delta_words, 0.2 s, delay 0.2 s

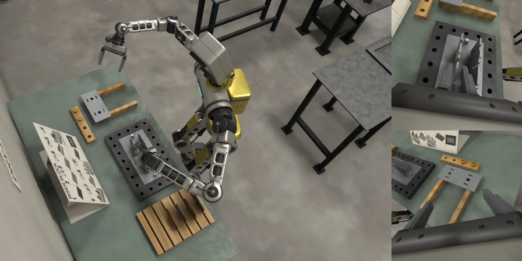R -282 1498 1249, -27 64 -72, -94 0 34, 108. L -91 1572 786, -37 71 60, 85 0 53, 18. Base. Camera 1658, 10 86 51, 99 -12 0

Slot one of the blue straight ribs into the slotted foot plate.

R right 0 L right 23 up 26 near 46 tipnear 2 cw 7 tipright 1 open 2 B500500500
